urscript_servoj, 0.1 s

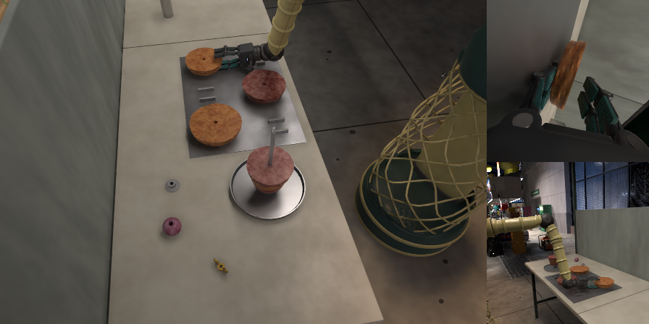R joints 99 27 -22 91 -6 74 -71, 739 -754 48, 87 -45 -17, 15 -8 99, 52. Torso joints 714. Base. Camera 1226 327 966, -28 -50 -82, -87 49 0
servoj([1.7222, 0.4762, -0.3898, 1.5828, -0.0998, 1.2917, -1.2400])
rq_move(138)
set_torso([0.714])
set_base([0.000, 0.000, 0.0000])

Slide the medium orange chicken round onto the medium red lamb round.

servoj([1.7231, 0.4765, -0.3908, 1.5846, -0.1007, 1.2926, -1.2388])
rq_move(228)
set_base([0.000, 0.000, -0.0002])
